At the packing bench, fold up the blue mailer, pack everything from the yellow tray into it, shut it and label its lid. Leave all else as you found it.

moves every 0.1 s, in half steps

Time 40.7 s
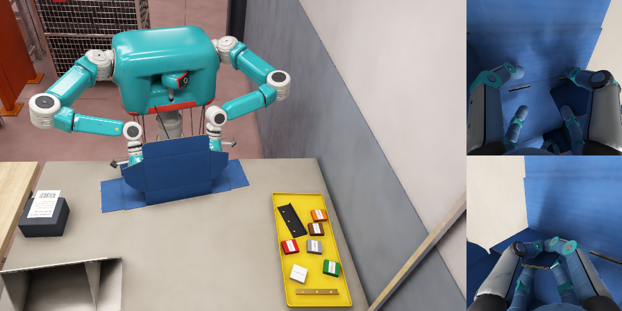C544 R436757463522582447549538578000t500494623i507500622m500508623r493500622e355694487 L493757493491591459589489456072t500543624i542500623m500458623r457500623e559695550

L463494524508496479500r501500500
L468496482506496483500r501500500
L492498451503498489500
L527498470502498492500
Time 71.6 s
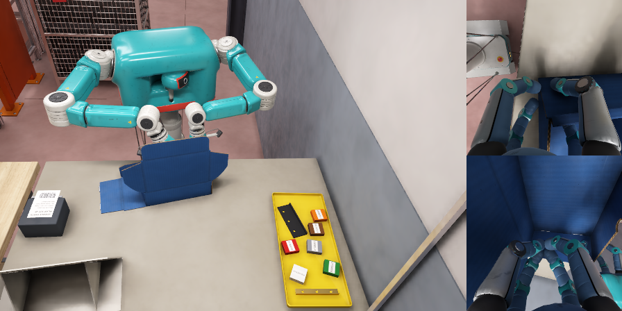C544 R468736473543590491547486587003t500493624i510500623m500508623r491500624e373687484 L484759504508599486588486455026t500520622i515500619m500480620r477500621e545701541

R595514523502502480500i495500500m500494500r506500500
R592514522500502481500t500504499i494500499r506500499e564524502
R581514519501500483500t500504498i496500498m500495498r505500497e559522505
R555520514501500490500t500507497i492500496m500491495r509500495e538522505
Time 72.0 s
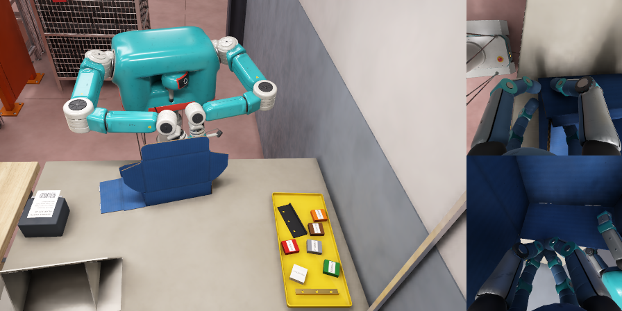C544 R488739478554584492545478587000t500494625i508500624m500507625r492500625e387693484 L484759504508599486588486455026t500520621i515500619m500480620r477500621e545701541

R525524506501500495500r509500495
R506516503 Li500500501
hold
Rt500507496
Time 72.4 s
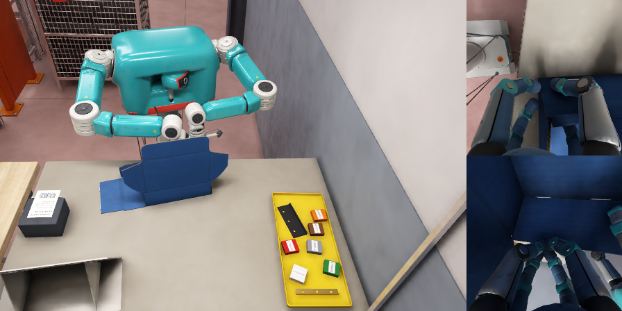C544 R492743479556582493545477586000t500494625i508500624m500506624r492500625e389696485 L484759504508599486588486455026t500520621i516500620m500480620r477500621e545701541

Li499500500
Rt500506496i493500496
hold
R499498503r508500496
R499496505t500506497m500493496
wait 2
